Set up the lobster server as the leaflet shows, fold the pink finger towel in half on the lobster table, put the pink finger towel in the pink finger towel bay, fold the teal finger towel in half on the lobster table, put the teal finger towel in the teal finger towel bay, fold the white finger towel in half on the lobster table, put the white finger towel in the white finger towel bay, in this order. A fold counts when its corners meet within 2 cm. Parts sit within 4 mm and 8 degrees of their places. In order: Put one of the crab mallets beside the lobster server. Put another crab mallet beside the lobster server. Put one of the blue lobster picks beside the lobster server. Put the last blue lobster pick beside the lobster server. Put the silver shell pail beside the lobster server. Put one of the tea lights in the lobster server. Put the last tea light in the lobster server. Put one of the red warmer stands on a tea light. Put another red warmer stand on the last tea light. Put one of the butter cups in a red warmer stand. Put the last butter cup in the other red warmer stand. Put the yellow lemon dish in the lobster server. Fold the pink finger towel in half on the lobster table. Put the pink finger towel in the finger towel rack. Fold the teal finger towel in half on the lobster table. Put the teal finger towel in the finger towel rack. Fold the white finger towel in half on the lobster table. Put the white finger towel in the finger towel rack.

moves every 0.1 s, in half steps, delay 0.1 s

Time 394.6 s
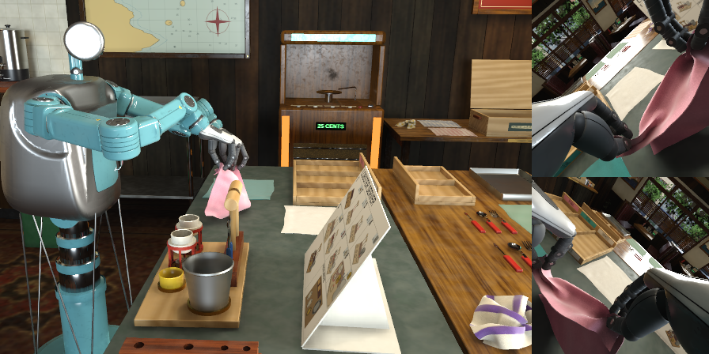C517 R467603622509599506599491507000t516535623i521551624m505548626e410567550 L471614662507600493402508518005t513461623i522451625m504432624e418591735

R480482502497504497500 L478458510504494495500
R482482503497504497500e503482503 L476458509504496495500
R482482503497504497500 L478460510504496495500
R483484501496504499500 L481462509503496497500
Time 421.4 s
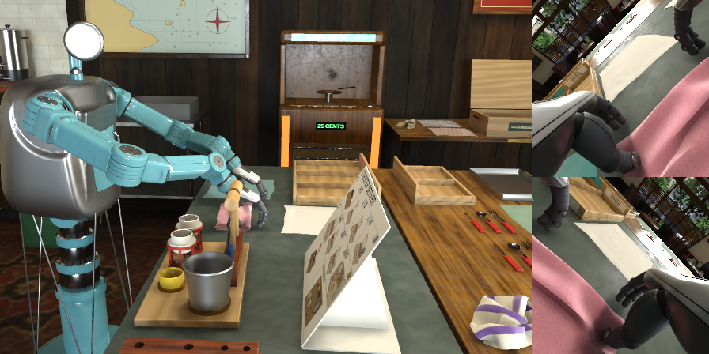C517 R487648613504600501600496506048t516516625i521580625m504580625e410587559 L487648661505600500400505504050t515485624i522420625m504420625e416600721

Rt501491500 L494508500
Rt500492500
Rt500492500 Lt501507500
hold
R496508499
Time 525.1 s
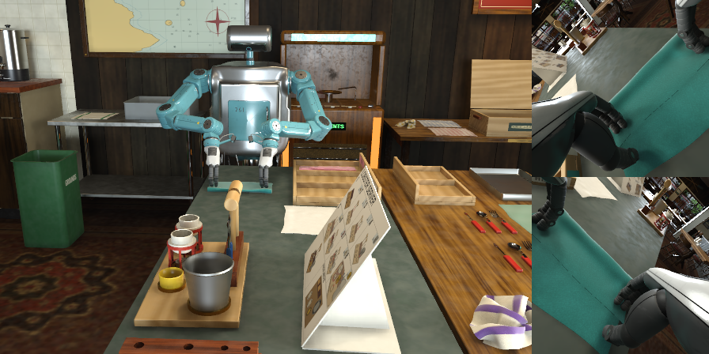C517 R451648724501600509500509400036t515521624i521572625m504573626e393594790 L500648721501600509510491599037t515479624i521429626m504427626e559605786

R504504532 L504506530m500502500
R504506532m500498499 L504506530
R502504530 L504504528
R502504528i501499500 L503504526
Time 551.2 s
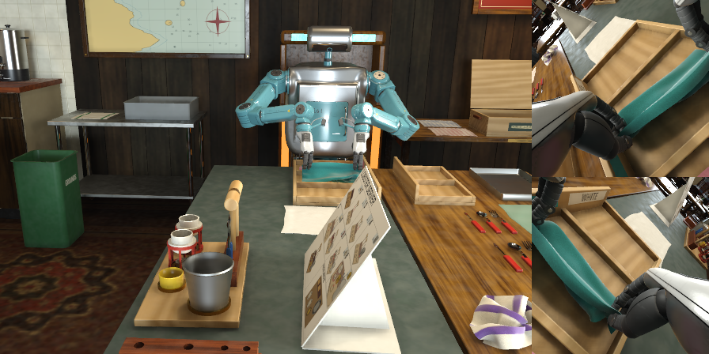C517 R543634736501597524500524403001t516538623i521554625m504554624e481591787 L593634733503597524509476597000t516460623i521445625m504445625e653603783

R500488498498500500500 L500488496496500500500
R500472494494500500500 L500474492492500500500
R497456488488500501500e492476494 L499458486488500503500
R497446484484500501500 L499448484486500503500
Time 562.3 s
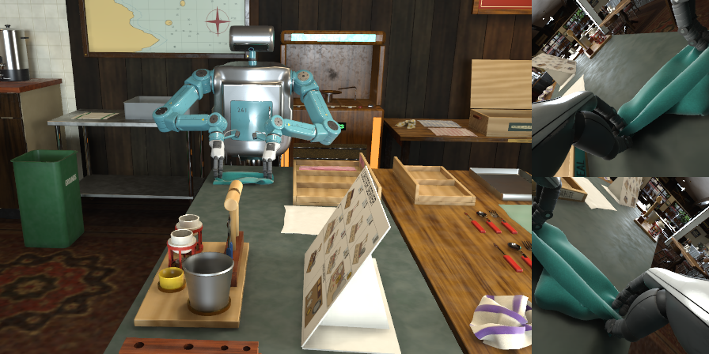C517 R454644738500600500500500400014t515531624i521561626m504561626e388598797 L503646735500600500510500599000t516459623i521445625m504445625e570611794

Ri500494500m500494500
Rt500505500i500494500m500494500
Rt500505500i500494500m500494500
Rt500505499i500493499m500494499
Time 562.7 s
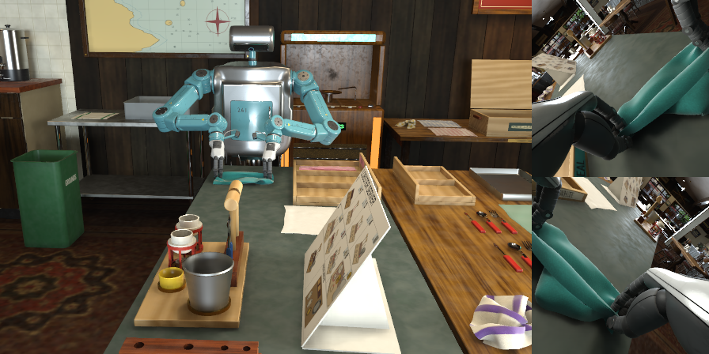C517 R454644738500600500500500400003t515536625i521555626m504554626e388598797 L503646735500600500510500599000t516459623i521445625m504445625e570611794

Rt500506499i500492498m500493499
Rt500504499i500494498m501495499
Rt500508498i499494498m501496498
Rt501515495i498490496m501495496
Rt501519494i498488496m500493496
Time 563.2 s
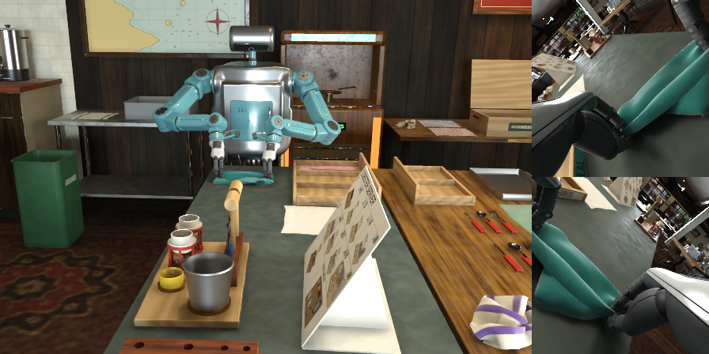C517 R454644738500600500500500400001t515536625i521553626m504552626e388598797 L503646735500600500510500599000t516459623i521445625m504445625e570611794

hold
hold
Ri499488495
Ri499488495
Rt502518494i499489496
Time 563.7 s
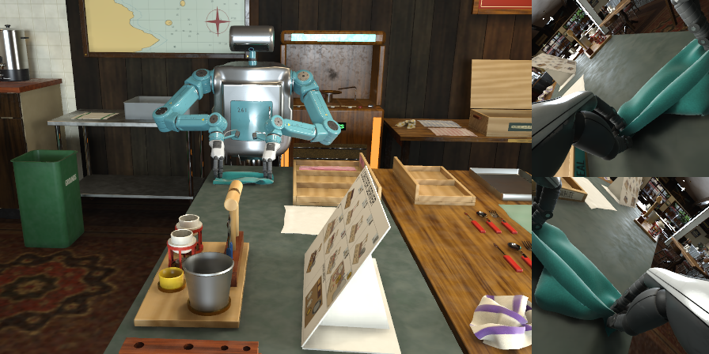C517 R454644738500600500500500400001t515536625i521552626m503552627e388598797 L503646735500600500510500599000t516459623i521445625m504445625e570611794

R502500502506500500500t501508496i500497498m501501498
R504502500512500499500t500494499i500513501m501513500
R504506496516500499500t500487499i500519499m501519500
R504510492516500499500t500485500i500520498m501515499
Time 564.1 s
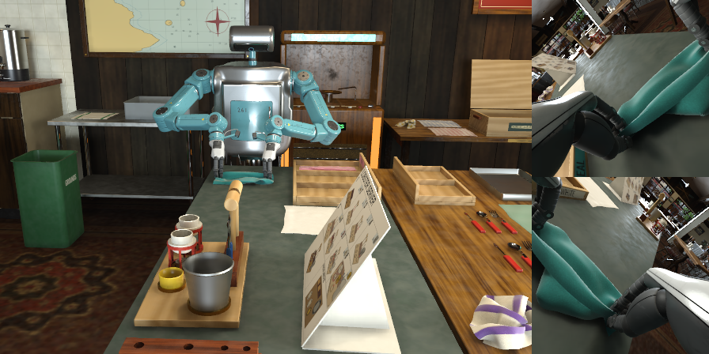C517 R454645738500600506500506400008t515535624i521557627m504560626e390598795 L503646735500600500510500599000t516459623i521445625m504445625e570611794

R502508492514502499500t500490500i500511498m500508499
R500506496510500499500i500504500
R500504500
R498504500
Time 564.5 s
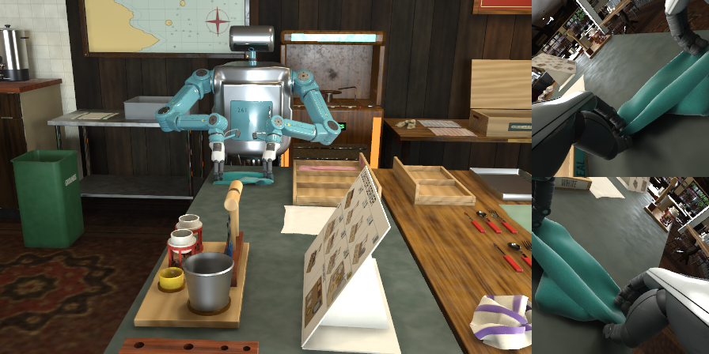C517 R454646737501599515500515401033t515522624i521571625m504571625e392597794 L503646735500600500510500599000t516459623i521445625m504445625e570611794

R500506500
R500506502
R500504506
R499504510
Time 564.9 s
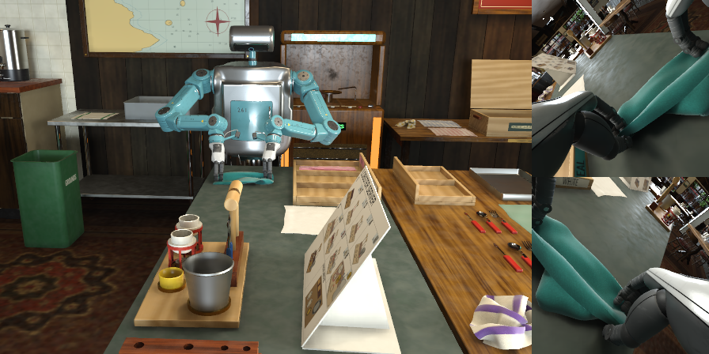C517 R454647737501599515500515401034t515522624i521571625m504571625e392598794 L503646735500600500510500599000t516459623i521445625m504445625e570611794

R501504514m501500500
R501502518
R503502522502500500500i500499500
R503504526
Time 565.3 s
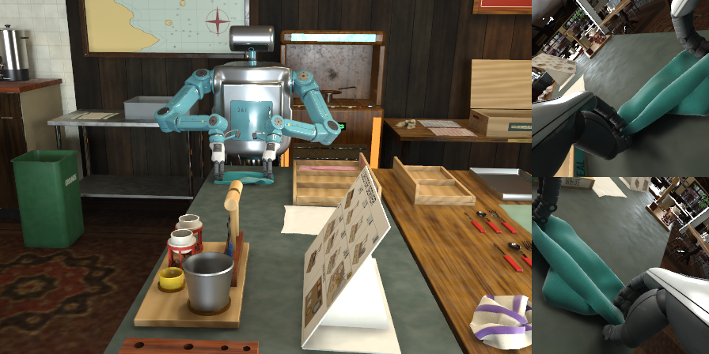C517 R454647740501599515500515401035t515522624i521572625m505571625e391598795 L503646735500600500510500599000t516459623i521445625m504445625e570611794

R503502526m500501501
R503502526i500498500
R505502524m499500501
R505502524m499499500
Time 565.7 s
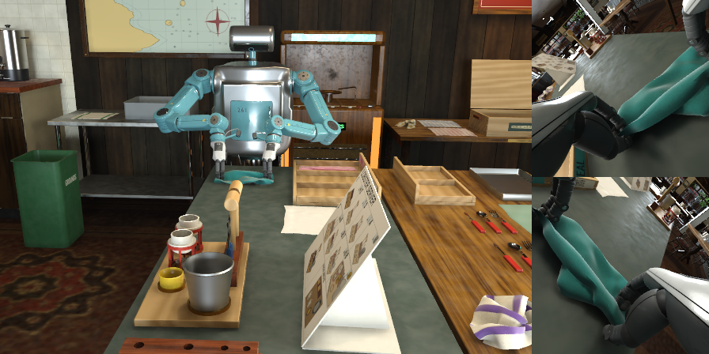C517 R455647745501599515500515401035t515522624i521572626m505573626e389599797 L503646735500600500510500599000t516459623i521445625m504445625e570611794

R505504524
R505502522
R505502518m500498499
R503504512
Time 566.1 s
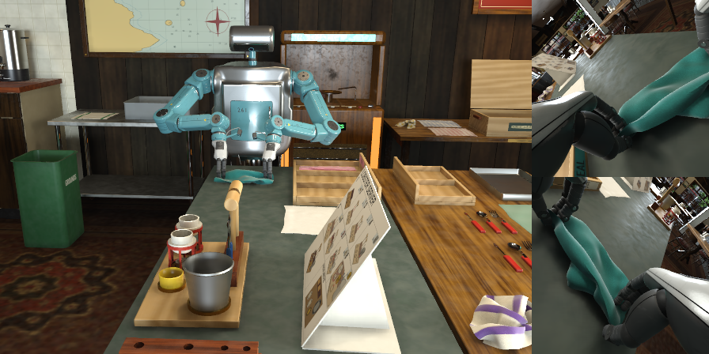C517 R456647750501599515500515401034t515522624i521571626m504572626e389600798 L503646735500600500510500599000t516459623i521445625m504445625e570611794

R502502508i499499500
hold
hold
R500504500
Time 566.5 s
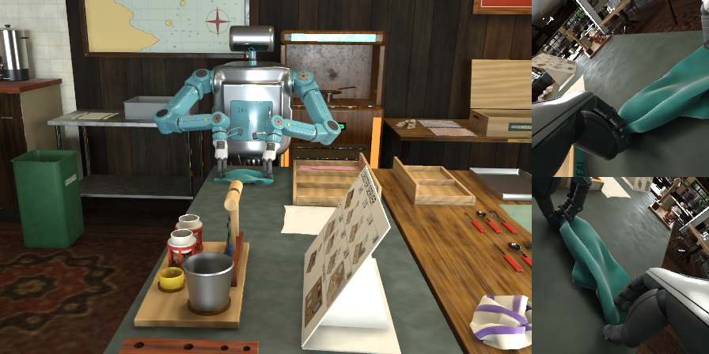C517 R457647751501599515500515401034t515522624i521571625m504571625e389600798 L503646735500600500510500599000t516459623i521445625m504445625e570611794

hold
Ri501499499m500501500
R500502500
R500492500 L500496502
R500478500m501501501 L500490502
R500468498 L500482504
R500466496498500500500 L498474506
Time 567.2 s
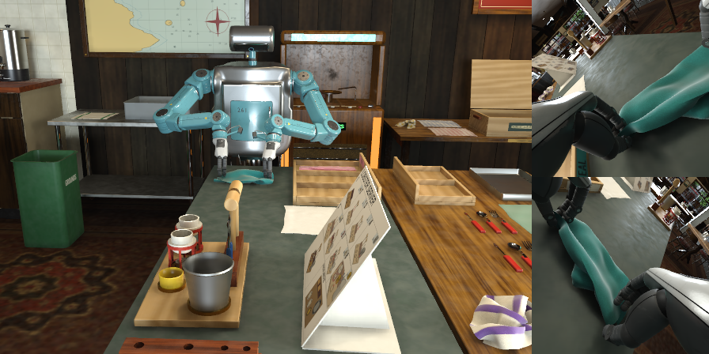C517 R457643751501599515500515401034t515522624i521571625m504572626e389599797 L503644736500600500510500599000t516459623i521445625m504445625e570610794

R498466496496500500500i500501501m500499500 L495466510
R496466494494500500500 L495460514
R493466490492500500500 L495458514
R491468490490500501500 L493456514
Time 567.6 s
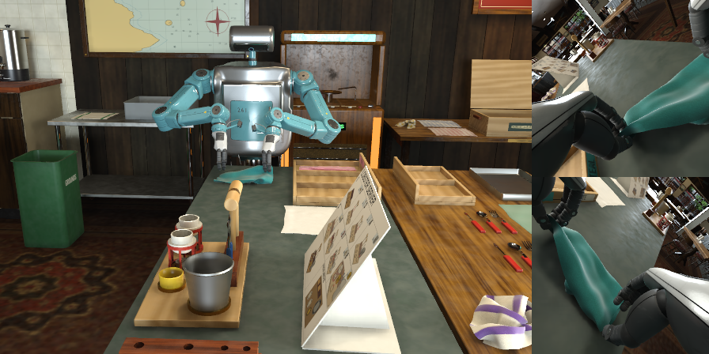C517 R456636749501599511500511401034t515522624i521572626m505571626e388597796 L502636739500600500510500599000t516459623i521445625m504445625e569609792

R491470490490500501500 L493456514
R491470490490500501500 L493458514
R491472490492500500500 L495462514
R494476492492500500500 L497466512
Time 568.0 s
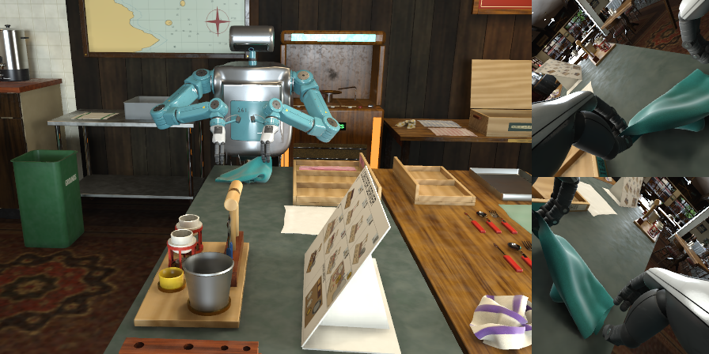C517 R454630747500600504500504400034t515522624i521572626m505571626e386594796 L501627742500600500510500599000t516459623i521445625m504445625e567606789

R494482494494500500500 L496474508
R496488496496500500500 L496482506
R498494498 L498490504
hold
